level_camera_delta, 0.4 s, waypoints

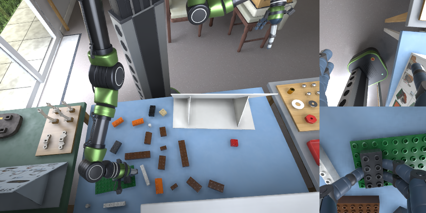R -240 837 128, -1 100 0, -98 -1 -17, 25, tips 0 -21 143, 12 21 146, -12 21 146. L 463 612 740, 0 100 0, 4 0 -100, 126, tips 0 75 145, 12 -74 147, -12 -74 147. Base. Camera 863, -9 86 51, 99 10 0

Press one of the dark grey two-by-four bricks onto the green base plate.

R500512502500500504485t500525489i500478492m500478492 L500500498500500500500 B500500500
